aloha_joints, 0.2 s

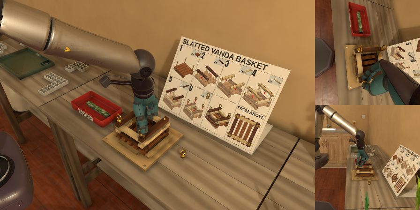R joints 29 26 19 97 1 54 -73, 492 -103 116, -20 -41 -89, 47 76 -45, 3, tips 14 36 124, 25 53 126, 6 56 125, -10 40 58, -21 40 53. Torso joints 580. Base. Camera 189 -617 672, 46 65 -61, 81 -58 -1
[0.509, 0.446, 0.329, 1.685, 0.014, 0.935, -1.269, 0.04, 0.014, 0.036, 0.124, 0.025, 0.053, 0.126, 0.006, 0.056, 0.125, -0.010, 0.040, 0.058, -0.021, 0.040, 0.053, 0.580, 0.000, 0.000, 0.000]

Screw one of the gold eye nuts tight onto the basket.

[0.371, 0.417, 0.152, 1.707, 0.002, 0.849, -0.646, 0.00, 0.017, 0.053, 0.118, 0.022, 0.045, 0.123, 0.005, 0.047, 0.121, -0.010, 0.040, 0.057, -0.021, 0.041, 0.052, 0.580, 0.000, 0.000, 0.000]
